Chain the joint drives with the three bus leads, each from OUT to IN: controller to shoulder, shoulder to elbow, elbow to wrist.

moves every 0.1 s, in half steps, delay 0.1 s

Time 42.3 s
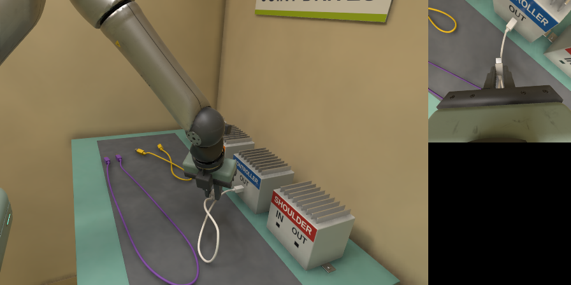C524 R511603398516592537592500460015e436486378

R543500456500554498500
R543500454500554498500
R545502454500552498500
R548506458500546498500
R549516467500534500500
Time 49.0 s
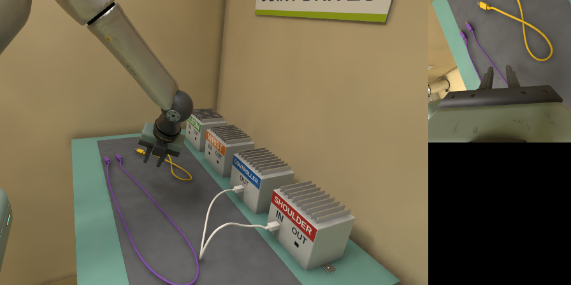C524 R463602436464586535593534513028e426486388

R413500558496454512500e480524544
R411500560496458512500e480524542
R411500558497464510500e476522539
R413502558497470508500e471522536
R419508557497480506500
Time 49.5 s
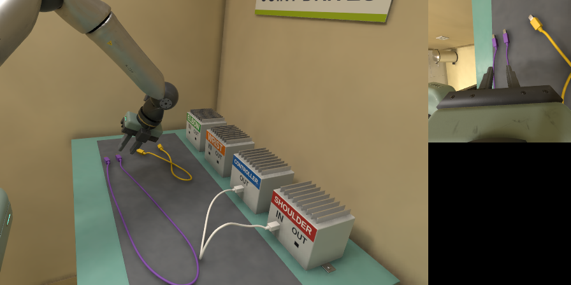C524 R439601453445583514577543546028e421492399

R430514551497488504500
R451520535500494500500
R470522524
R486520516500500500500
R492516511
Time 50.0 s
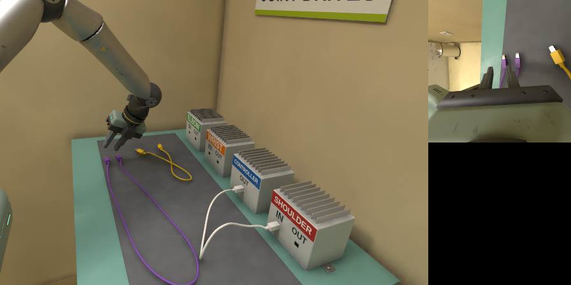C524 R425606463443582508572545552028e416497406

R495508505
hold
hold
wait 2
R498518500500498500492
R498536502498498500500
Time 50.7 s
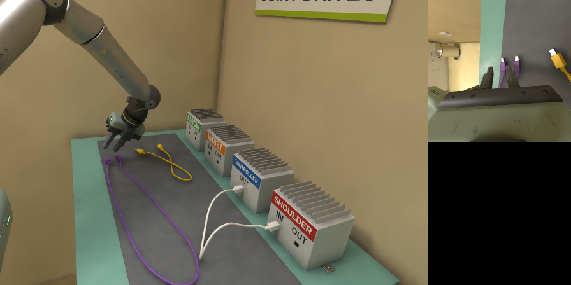C524 R424608464443582508572545552028e416499407

R497538504
R497532504e498520516
R500524502500500498500
R500520500
R496510497
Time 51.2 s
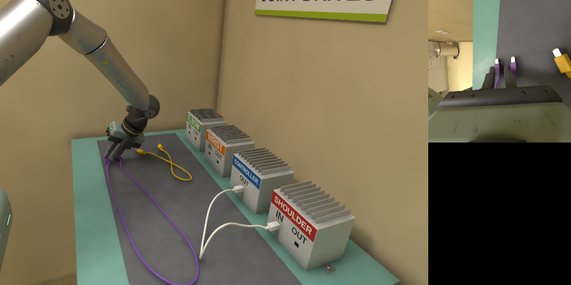C524 R423616465443582507572546552020e416504411

R493504495
R489504492
R489506492
R491508493
R493508495
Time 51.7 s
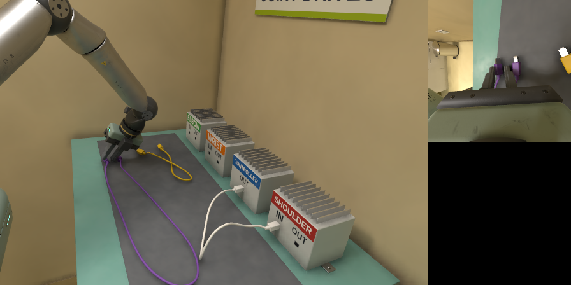C524 R421617464443582507572546552020e416504411

R496508497
R500504500500500500494
hold
R500506500503500496500
R496508497510500485500
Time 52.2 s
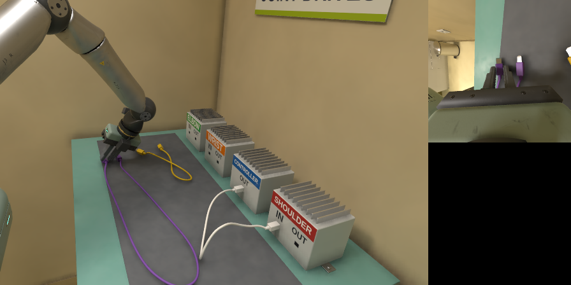C524 R420617463443582506571546552017e416503411

R494508497518500474500
R496510497522502471500
R496508497522500473492
R499504496513500482492
R498502498503500492492
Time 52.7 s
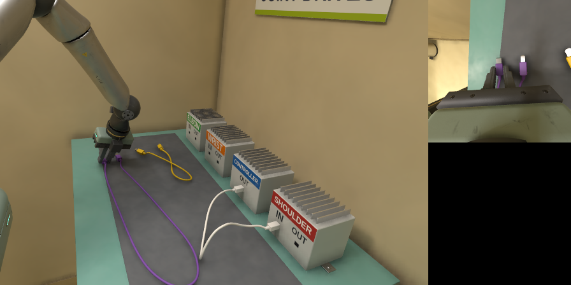C524 R419619462460590520579522558016e411495405

hold
R500498498
R500490498
R500480500
R500474500e487486492
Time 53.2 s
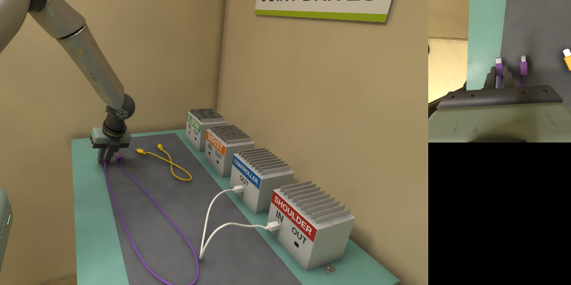C524 R419618462463591521579519558015e409493404

R500474500
R498484500
hold
hold
hold
R504480499
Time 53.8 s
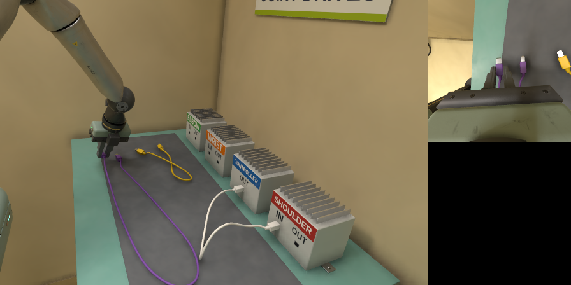C524 R419613462463591521579519558015e407490402

R511458492
R534450471
R562458450
R584476433e529484470
R594492424
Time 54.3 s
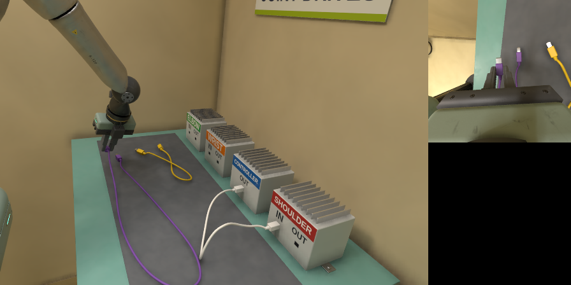C524 R426604456463591521579519558015e409484395

R596500423500508500500
R596502421500516498500
R594502422501526496500e534494473
R591500426501534496500e528494472
R587500430503542496500e525492469
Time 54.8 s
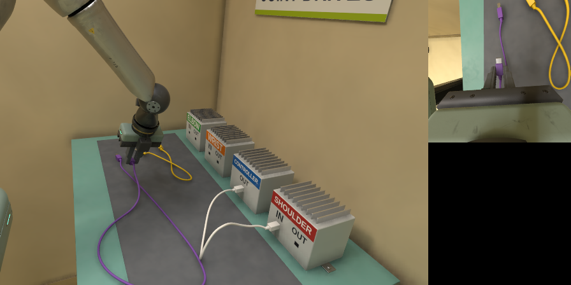C524 R452603434467591526586518548015e419482387

R582500433503548494500
R580500435501550494500
R580500435501550494500
R580500435501552492500
R580502435499552492500e514498484
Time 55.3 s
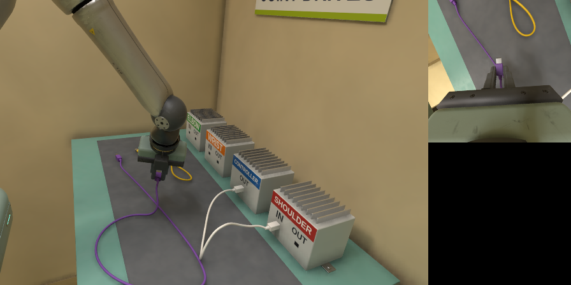C524 R475603415486591538599513507015e426480378

R580502435499552494500e516502490
R582502435499552494500e518504490
R582498435497550492500
R582498435497550493500
R582500435497552493500
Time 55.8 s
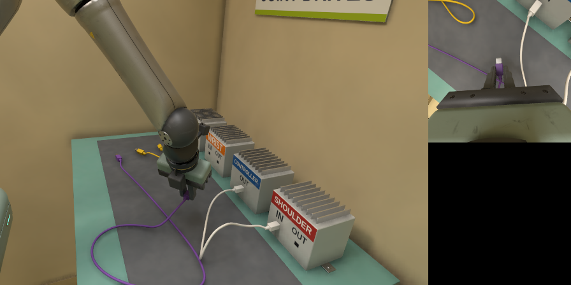C524 R497603396511592538591506458015e430481375

R582502433495552493500
R580500435495550493500e522520515
R584500433495550493500e525526520
R585500431495544495500e534532517
R587502432496536497500e542538514
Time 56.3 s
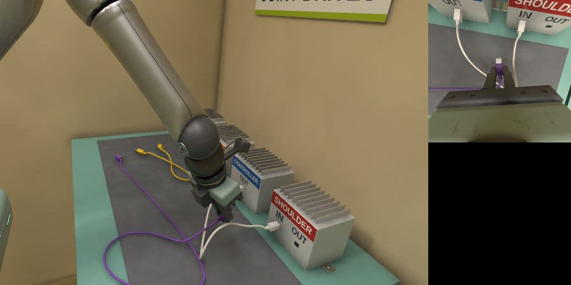C524 R519603378532592524561500421015e437485376

R587512444498526498500e551548509
R580526461498516498500e556552506
R561532480498508498500e548548505
R543532498
R525526506
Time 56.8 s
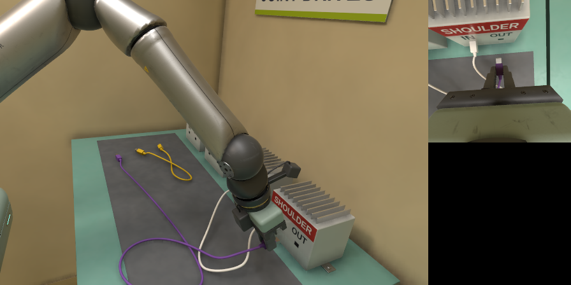C524 R540608364537592514542497409015e451498379

R516518504
R508510503
hold
hold
hold
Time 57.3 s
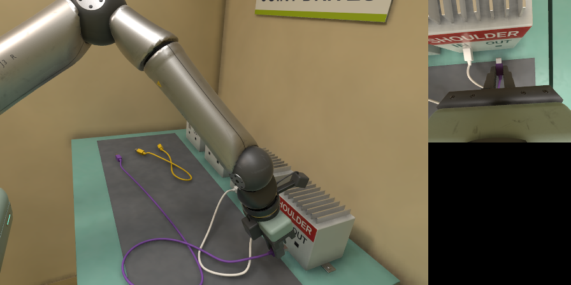C524 R544612365538592514542497409015e454503379

R506498503500502500500
R514496504
R517498506
R517500506
R515500506
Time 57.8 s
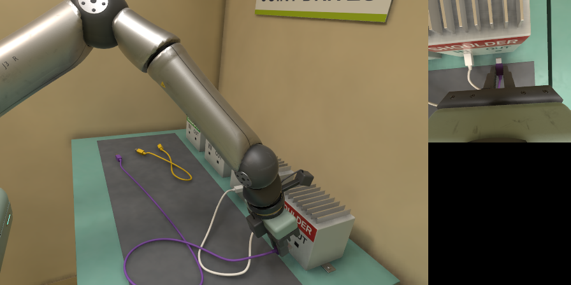C524 R547611366538592514541497409015e455504380

R513500506
R513500506
R511500506
R512500504
R511500506
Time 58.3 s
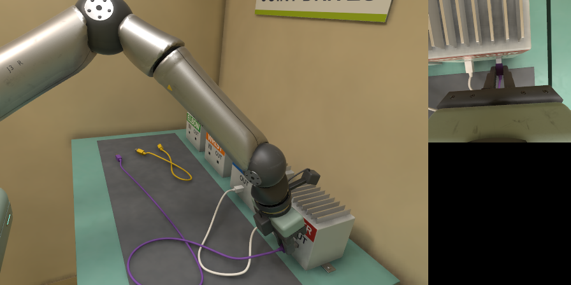C524 R551611368537592514541497409015e457507380

R513500508
R517500508
R517500508
R519500509
R517500508
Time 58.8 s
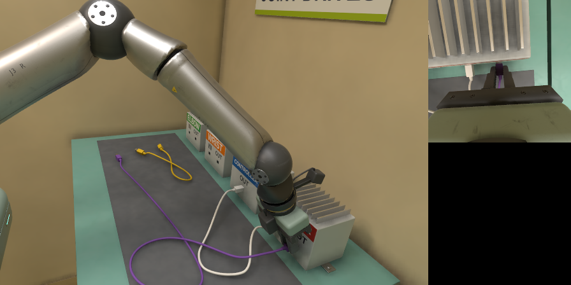C524 R553611368537592513541497409015e458509381

hold
R505500505
R500500502
R496500499
R494500499
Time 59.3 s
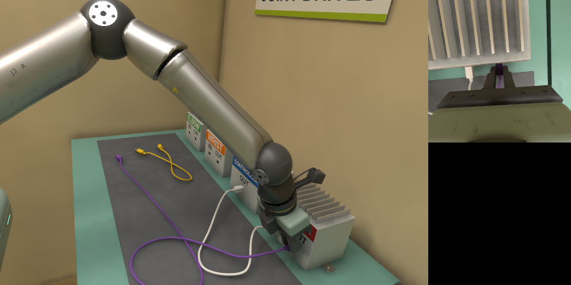C524 R553611369538592514541497409015e458509381

hold
hold
R500500500500500500500
hold
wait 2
R500500500500500500513
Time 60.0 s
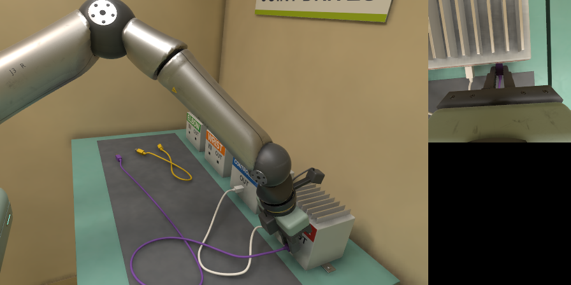C524 R553611369538591514541497409015e458508381

hold
hold
hold
R494492499
R484476498
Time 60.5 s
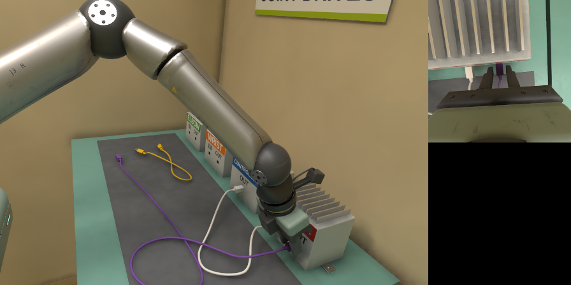C524 R553611369538591514541497409028e458508381

R467462501
R447454519500498502500
R428458540502492502500
R415478561504484501500e438446507
R411494572506478503500
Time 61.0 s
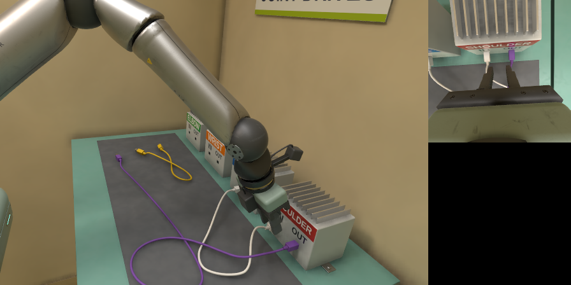C524 R539601375537591516545498411028e447497381

R410502578508470503500
R413502574512462504500
R415500571511458506500e478474481
R419500571511454508500e483484490
R419500571511454510500e489490490
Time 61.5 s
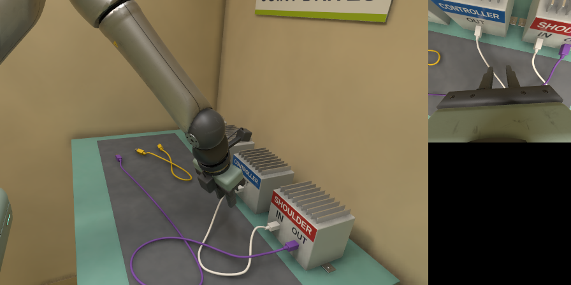C524 R516601395526590535571506430028e436486378

R420500567513454510500e493492495
R417502569510454512500
R419502569508454511500
R421500570508454511500
R419500569508454513500
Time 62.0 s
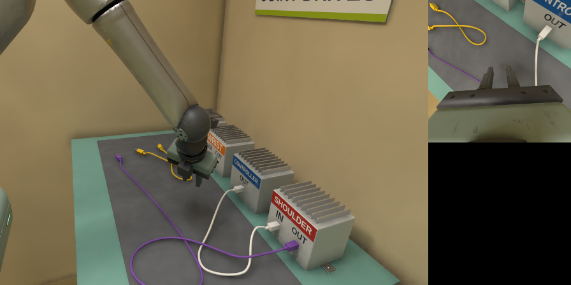C524 R494601415499587549593519468028e434484378

R419500569506456513500
R419500569504456513500e494516529
R418500567504454515500e493520535
R420502567502456514500
R422502568500456514500
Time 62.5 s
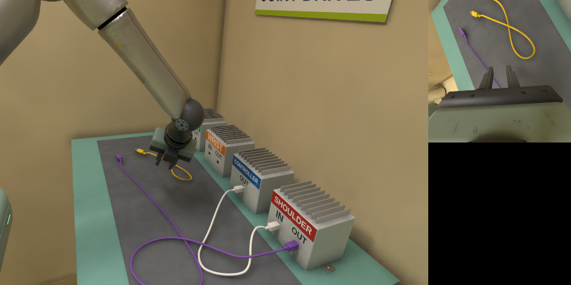C524 R472601434467583546594532511028e432487384

R421500570500458514500
R419500569500460512500
R417500569499464510500e483528546
R417500571499470510500e477528547
R419504569499476508500e476526541
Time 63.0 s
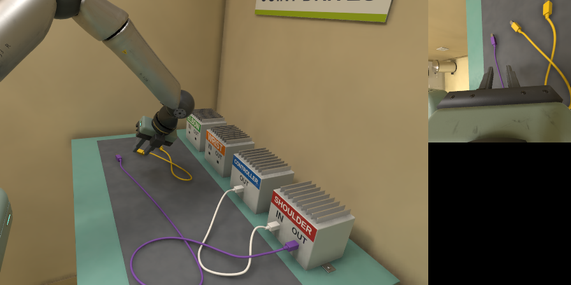C524 R450602454444578528580542543028e430494395

R426508562499484506500e477524535
R438514554499490504500
R458522540
R476524527
R486520516
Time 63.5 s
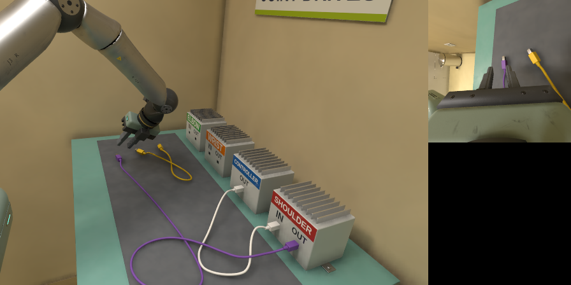C524 R434606469438576520572546552028e425501405

R493514509
hold
R500502502
hold
hold
hold
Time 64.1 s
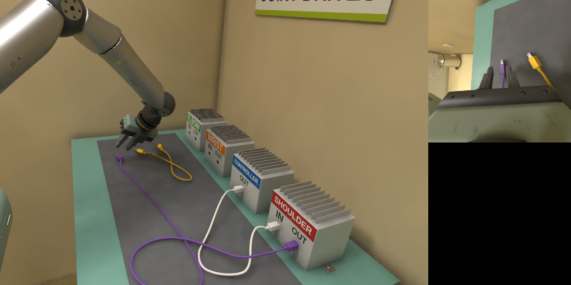C524 R432608471438576521573545552028e425503407

R498516500500498500492
R496532501498498498500
R497534504498498498500
R498528502
R500524500
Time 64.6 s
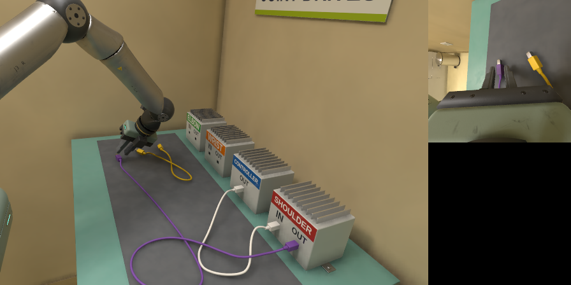C524 R432614471438576519572545552020e426507409

R500518500
R496510497
R493504495
R491504493
R489506492e489498505
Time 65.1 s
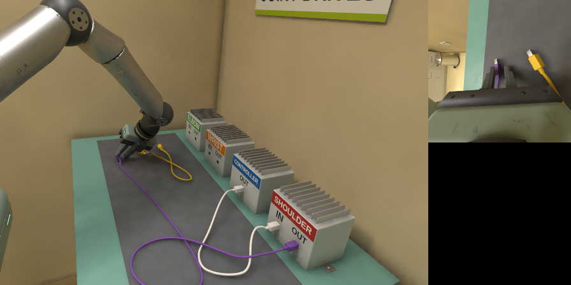C524 R431617470438576520572545553020e426508409

R489508492
R491508495
R496506497
R498504500500500500494
hold
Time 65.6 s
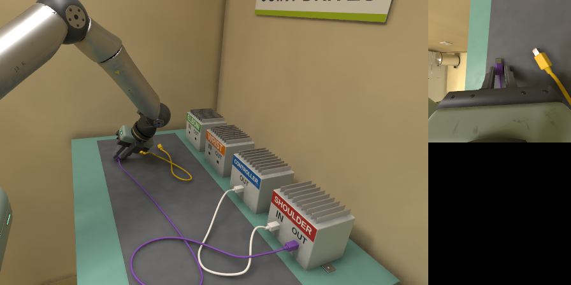C524 R429617469438576519572545552021e425507410

R498504500501500496500
R494506497508500487500
R491508495518500476500
R491510495522500471495
R495508495520500471492
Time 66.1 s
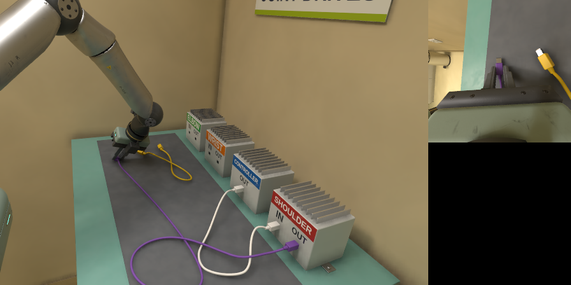C524 R428618468447581526577532556016e423503408

R496504497513500482492
R498502498503498492492
hold
R500500498
R500492498
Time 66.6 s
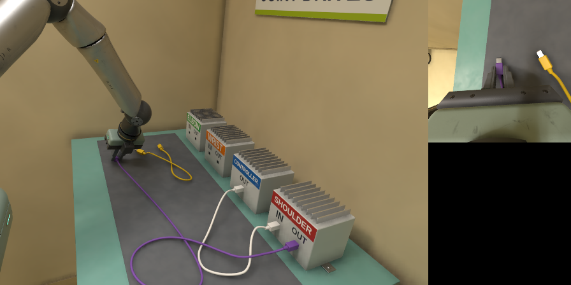C524 R427618468457584533579518558015e420497404

R500480498
R500474500
R500476500
R500484500
hold
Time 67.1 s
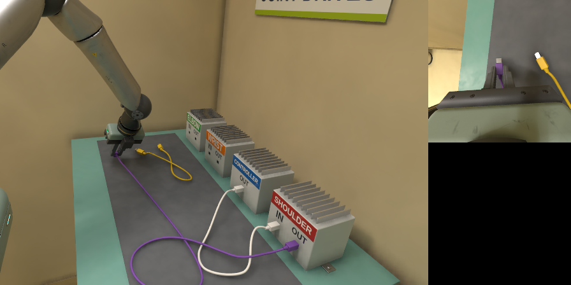C524 R427613468457584532579519558015e418494402

R498500502
hold
hold
hold
R504478503500502500500
R509458509500506500500e482482487
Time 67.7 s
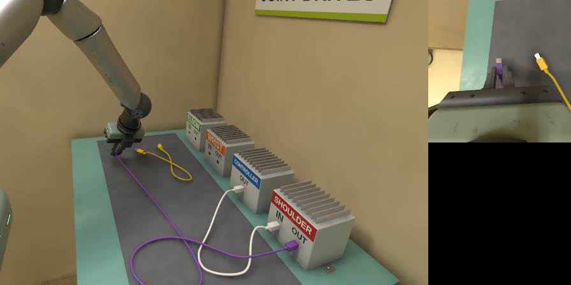C524 R427613468457584532579519558015e418494402

R523452525497516495500
R536460544495530493500
R543476551493544491500
R543492551492552489500
R541500550493556489500
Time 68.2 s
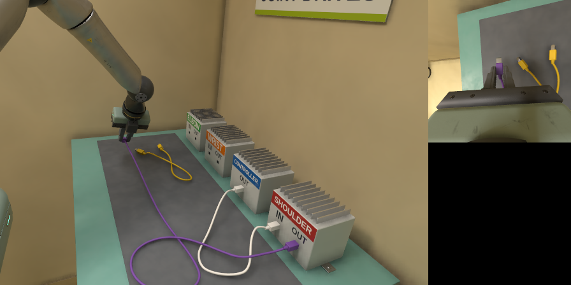C524 R433603474465587536589517543015e412491401

R540502548495558491500
R540502546495558493500e453520532
R540500546495556491500
R538500546497556492500
R538502544499558492500
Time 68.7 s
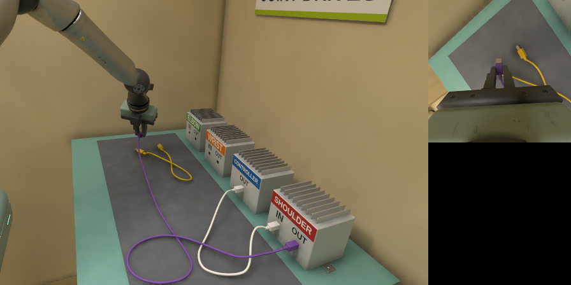C524 R446602489497591541598510485015e401495409

R540502544501558492500
R538502544503558490500
R538500544504558488500
R538500546504556488500e441592548
R542504546504554486500e457606548
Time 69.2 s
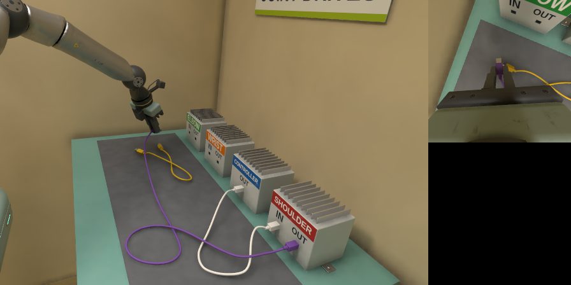C524 R457602501526590536577504436015e387510420

R542508548502550486500
R542514544502540488500
R543522538503530490500
R540528528503518494500
R533530521
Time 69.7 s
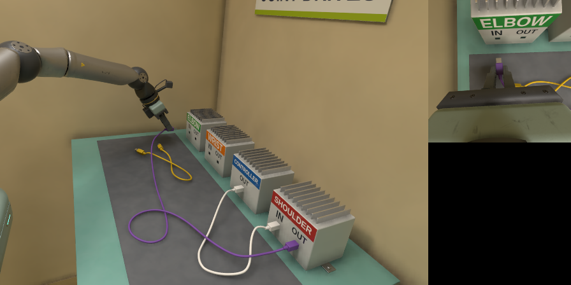C524 R468605513547585522544498410015e385537430

R524524514500502498500
R515516508
R505508505502500500500
hold
hold
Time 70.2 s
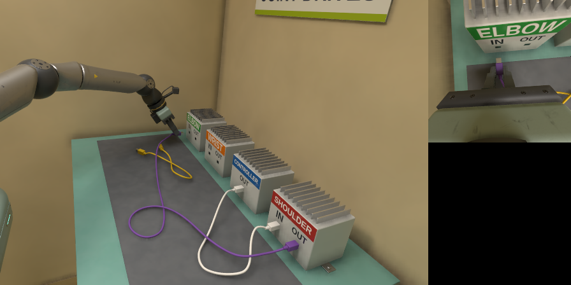C524 R474611516549584521541498409015e393545432

hold
R508500503498500500500
R515498506498502500500
R519500507
R517500506500500500500
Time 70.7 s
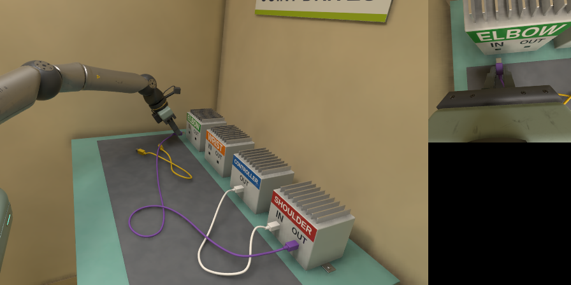C524 R476611517550585520541498409015e396547432

R517498508
R513500508
R511500506
R511500506
R512500504
